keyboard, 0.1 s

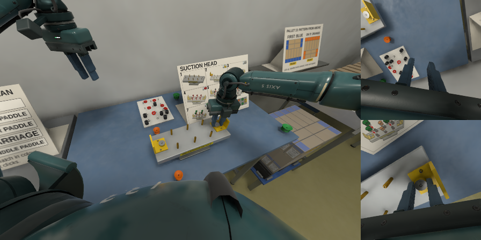R 164 395 361, 0 100 0, 99 0 11, 25. L -293 178 371, 0 100 -1, -98 0 22, 28. Base. Head 15 46. Camera 1340, 0 72 69, 100 0 0

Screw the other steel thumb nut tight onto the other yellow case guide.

R> e12 x25
